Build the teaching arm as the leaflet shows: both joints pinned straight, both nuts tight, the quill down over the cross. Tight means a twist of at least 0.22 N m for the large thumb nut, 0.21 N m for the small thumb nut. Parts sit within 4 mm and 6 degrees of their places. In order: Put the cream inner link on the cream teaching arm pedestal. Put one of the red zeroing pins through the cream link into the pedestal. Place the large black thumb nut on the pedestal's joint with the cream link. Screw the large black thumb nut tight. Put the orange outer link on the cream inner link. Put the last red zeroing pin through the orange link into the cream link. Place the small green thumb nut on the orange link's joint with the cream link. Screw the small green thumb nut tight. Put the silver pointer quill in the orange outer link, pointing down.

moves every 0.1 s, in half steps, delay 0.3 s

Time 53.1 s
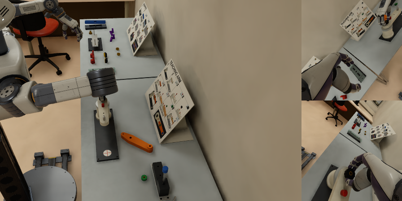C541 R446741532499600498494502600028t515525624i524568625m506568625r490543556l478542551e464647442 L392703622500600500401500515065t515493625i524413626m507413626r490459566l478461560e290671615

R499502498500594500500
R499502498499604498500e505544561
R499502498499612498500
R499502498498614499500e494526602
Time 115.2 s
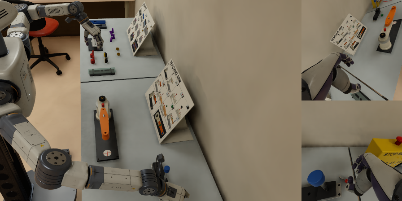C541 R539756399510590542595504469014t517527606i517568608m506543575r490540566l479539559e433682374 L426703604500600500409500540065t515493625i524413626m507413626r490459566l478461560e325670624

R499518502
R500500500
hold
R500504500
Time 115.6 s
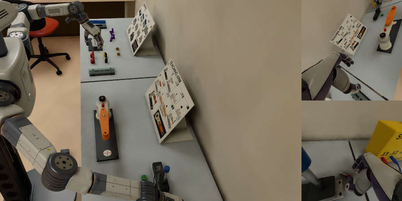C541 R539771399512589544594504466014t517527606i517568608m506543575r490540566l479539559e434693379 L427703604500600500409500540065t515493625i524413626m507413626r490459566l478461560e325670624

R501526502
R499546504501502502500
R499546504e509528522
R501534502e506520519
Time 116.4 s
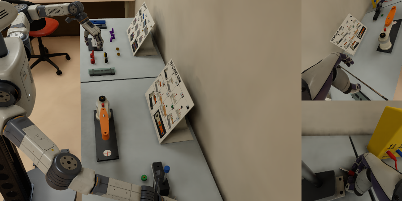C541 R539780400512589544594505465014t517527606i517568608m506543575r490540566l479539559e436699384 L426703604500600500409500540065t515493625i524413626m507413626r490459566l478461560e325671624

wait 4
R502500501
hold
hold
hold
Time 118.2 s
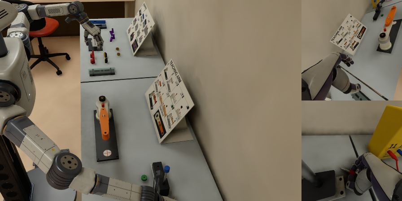C541 R539780400512589544594504465005t517532607i518559608m506543574r490540566l479539559e436700385 L426703604500600500409500540065t515493625i524413626m507413626r490459566l478461560e325671624

R500496500t500504499i501496498m500500497r500500497l501500497
R498492501t500503499m500500497r500500497
R498480501m500500497r500500497l500500498
R498470501m500500497r500500497l500500498
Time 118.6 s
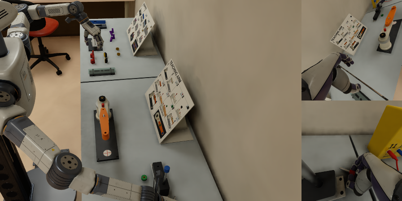C541 R539780400512589544594505465003t518533606i519559608m506543572r490540564l479539558e436700385 L426703604500600500409500540065t515493625i524413626m507413626r490459566l478461560e325671624

R498460499m500500497l500501498
R498452501
R499460498i500496498m500501498r500501499l500501499
R500480500
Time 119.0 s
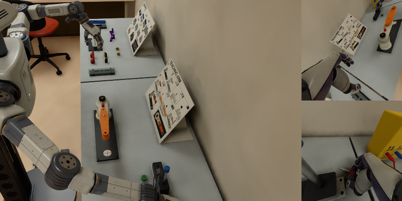C541 R539776400512589544594504465003t518533606i519559608m506544568r490540560l479539555e436696382 L426703604500600500409500540065t515493625i524413626m507413626r490459566l478461560e325671624

R500496500
Rm500500499r499501499l500501499
hold
R503476497496492501500
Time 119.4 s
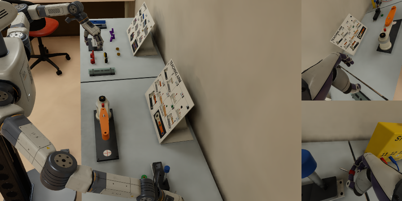C541 R538769400512589544594504465003t518533606i518559608m506544565r490540559l479540553e435690379 L426703604500600500409500540065t515493625i524413626m507413626r490459566l478461560e325671624

R510434493487482504500r500501499e505464496
R516404491479474506500
R515392494475472507500
R512394497474472505500
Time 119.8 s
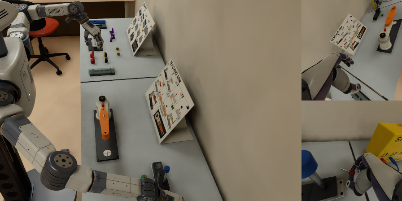C541 R538768400511589544594505466003t518533606i518559608m506544565r490541558l478541553e435690378 L426703604500600500409500540065t515493625i524413626m507413626r490459566l478461560e325671624

R506398500474472503500
R500402506476472503500e502446499
R495400512475472501500
R483400521475472501500
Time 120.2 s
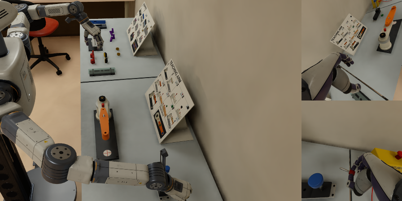C541 R541745398500596528599504486003t518533606i518559608m506544565r490542557l478541552e437679379 L426703604500600500409500540065t515493625i524413626m507413626r490459566l478461560e325671624

R473408535475472499500
R459424553476472497500
R445448574476472497500e475460480
R437474583476472497500e479468483
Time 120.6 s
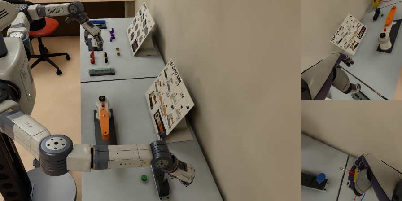C541 R540724400496600509600504506003t518533606i518559608m506544565r490542557l478541552e436668378 L426703604500600500409500540065t515493625i524413626m507413626r490459566l478461560e325671624

R437494585476472495500e486482489
R439504584477472494500e492490494
R439508582479472493500e496486499
R437508583479472492500e498490501
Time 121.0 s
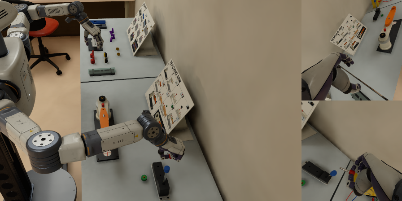C541 R528712413499599489596503526003t518533606i518559608m506544565r490542557l478541552e431660373 L426703604500600500409500540065t515493625i524413626m507413626r490459566l478461560e325671624

R433508584478472490500e504492505
R433508584478472488500e510490512
R435508584480472487500e513488517
R435512579482472487500
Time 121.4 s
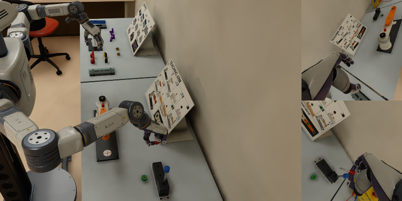C541 R515713430510596473589503545003t518533606i518559608m506544565r490542557l478541552e430657373 L426703604500600500409500540065t515493625i524413626m507413626r490459566l478461560e325671624

R437514579482472487500
R437514579481472485500
R434512582483472484500e534492546
R432510582484472482500e536490552
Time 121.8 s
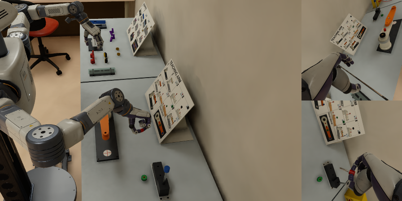C541 R501715448527589463578503563003t518533606i518559608m506544565r490542557l478541552e433655376 L426703604500600500409500540065t515493625i524413626m507413626r490459566l478461560e325671624

R432508580484472482500e537488564
R434508580484474482500
R433508578486472481500
R435510577488472479500
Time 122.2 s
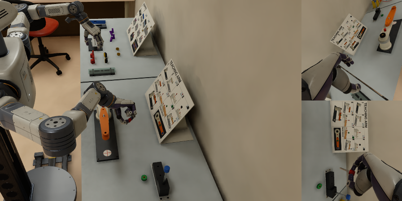C541 R487717465546579459563503577003t518533606i518559608m506544565r490542557l478541552e440654385 L426703604500600500409500540065t515493625i524413626m507413626r490459566l478461560e325670624

R435510579489472478500e537502598
R435510579489472478500e531502608
R435512577489472478500e525510609
R437518577492474479500e520520611
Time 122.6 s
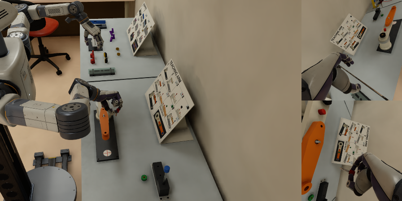C541 R473718482565566463547503588003t518533606i518559608m506544565r490542557l478541552e448654402 L426703604500600500409500540065t515493625i524413626m507413626r490459566l478461560e325671624

R439524576495480483500e514528615
R455530559499486488500e507542590
R479540527498494494500e508560535
R497536503e506554500
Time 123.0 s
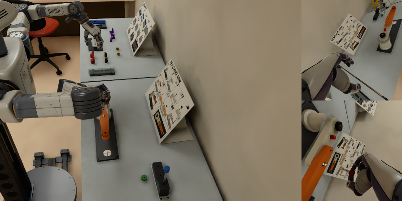C541 R461720497580553473530503595003t518533606i518559608m506544565r490542557l478541552e454656425 L426703604500600500409500540065t515493625i524413626m507413626r490459566l478461560e325671624

R503518495
hold
hold
hold
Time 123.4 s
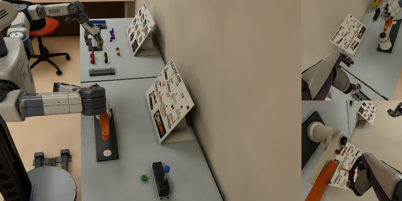C541 R453728507586547478523503597003t518533606i518559608m506544565r490542557l478541552e455666436 L426703604500600500409500540065t515493625i524413626m507413626r490459566l478461560e325671624

hold
R500506500502500499500e501512498
R500510500e502524493
R501510502e502530491
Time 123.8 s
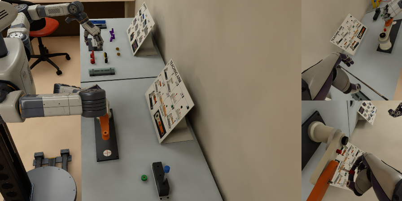C541 R453728507586547478523503597003t518533606i518559608m506544565r490542557l478541552e455667436 L426703604500600500409500540065t515493625i524413626m507413626r490459566l478461560e325671624

R499510502e501526496
R498512501e499520498
R500512500
R500510500
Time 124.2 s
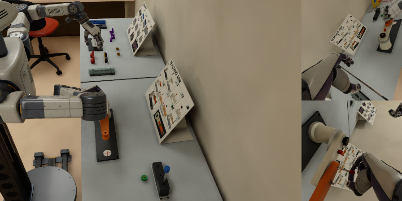C541 R453729507586547479523503597003t518533606i518559608m506544565r490542557l478541552e456671435 L426703604500600500409500540065t515493625i524413626m507413626r490459566l478461560e325671624

R499508502e500522494
R499506502e499520496
hold
R500500500
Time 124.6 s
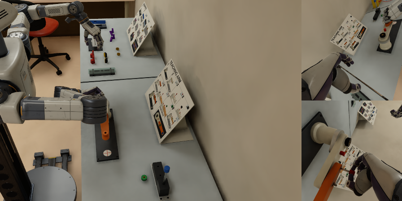C541 R453732507586547479523502597003t518533606i518559608m506544565r490542557l478541552e456674435 L426703604500600500409500540065t515493625i524413626m507413626r490459566l478461560e325671624

hold
R500500500
R500506500
R500510500
R501512502
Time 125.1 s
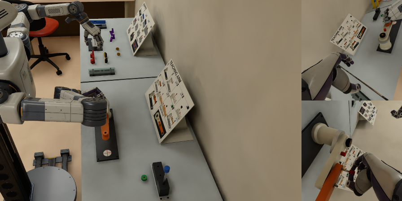C541 R453733507586547479523503597003t518533606i518559608m506544565r490542557l478541552e455676434 L426703604500600500409500540065t515493625i524413626m507413626r490459566l478461560e325670624

R501514502
R500516500
R500516500e500522492
R500516500e497530490
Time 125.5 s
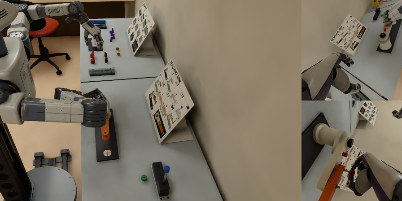C541 R453735507586547479523502597003t518534606i518559608m506544565r490542557l478541552e455678434 L426703604500600500409500540065t515493625i524413626m507413626r490459566l478461560e325670624

R499516498e496534487
R500510500e498520492
hold
hold
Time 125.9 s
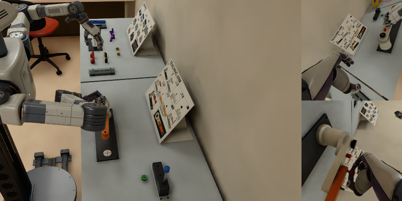C541 R453738507586547479523503597003t518533606i518559608m506544565r490542557l478541552e455682434 L426703604500600500409500540065t515493625i524413626m507413626r490459566l478461560e325671624

hold
Rt500501499i501498499
Rt499500500i500500501
Rt500498501i500502500
Rt500496500i499504499
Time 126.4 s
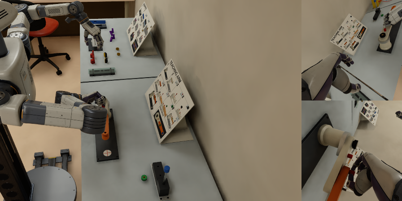C541 R453739507586547479523502597003t518533606i518558608m506544565r490542557l478541552e455685433 L426703604500600500409500540065t515493625i524413626m507413626r490459566l478461560e325671624

Rt500493500i499507499m500500502r500500502l500500502
Rm500499505l500500503
Rt500498500m500500506r500498506l501498505
Rm500500506r500499505l501498504
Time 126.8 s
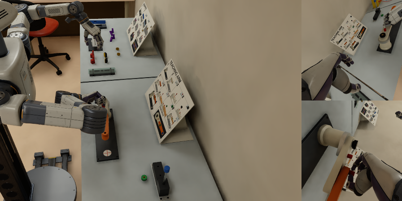C541 R453739507586547479523502597008t518530607i518562607m506544565r490542557l478541552e455685433 L426703604500600500409500540065t515493625i524413626m507413626r490459566l478461560e325671624

Rt500501500m500500504r500499505l500500502
Rm500500503r500500502l500500502
R500490500r500500502
R500474500
